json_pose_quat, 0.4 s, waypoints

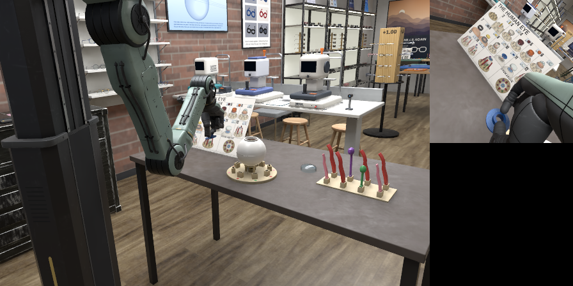R 233 524 956, 2 0 -100, 25 97 0, 8, tips 23 36 129, 24 73 131, 8 54 76, -14 51 68. Base. Camera 353 -760 1314, -8 95 -29, 100 7 -4
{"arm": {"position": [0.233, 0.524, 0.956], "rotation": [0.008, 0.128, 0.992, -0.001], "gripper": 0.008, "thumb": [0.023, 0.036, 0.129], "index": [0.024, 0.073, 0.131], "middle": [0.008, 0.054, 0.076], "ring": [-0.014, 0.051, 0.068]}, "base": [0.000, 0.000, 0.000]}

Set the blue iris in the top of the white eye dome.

{"arm": {"position": [0.352, 0.491, 0.979], "rotation": [0.019, 0.144, 0.989, -0.005], "gripper": 0.000, "thumb": [0.023, 0.041, 0.127], "index": [0.025, 0.069, 0.129]}}
